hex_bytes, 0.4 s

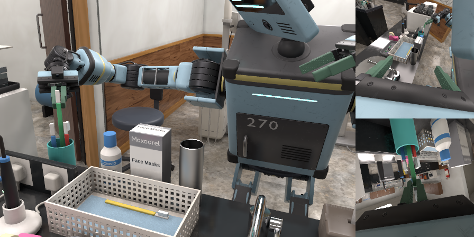R -322 271 832, 26 41 -87, 96 1 29, 11. L 287 132 660, -87 49 9, 16 9 98, 110. Camera 493, 1 35 94, 100 -2 0

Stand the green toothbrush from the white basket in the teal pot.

AAF80097D7FB7E27F9FFF800800800800800800000
